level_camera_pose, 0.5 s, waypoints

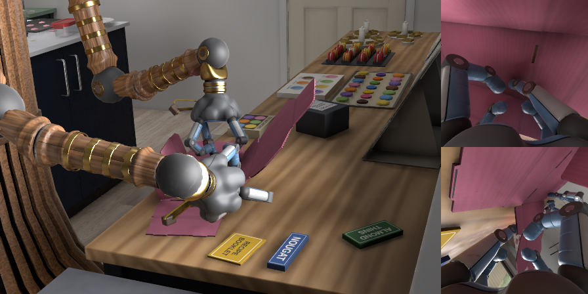R 5 560 1243, 34 50 79, 20 -87 46, 14, tips 0 0 179, 34 0 132, 0 34 133, -34 0 132. L -34 595 1529, 0 96 -28, -67 21 71, 10, tips 0 -5 175, 35 0 132, 0 -35 132, -34 0 132. Base. Camera 1411, -2 34 94, 100 5 0
R501640561534550579520413546014t500500500i500500500m500500500r500500500 L492649632500596472433521571010t500500500i500500500m500500500r500500500 B500500500

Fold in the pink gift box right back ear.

R495635566534550580520413546014t500501499r500500501 L491652632499596473432519571038t500528513i499501500
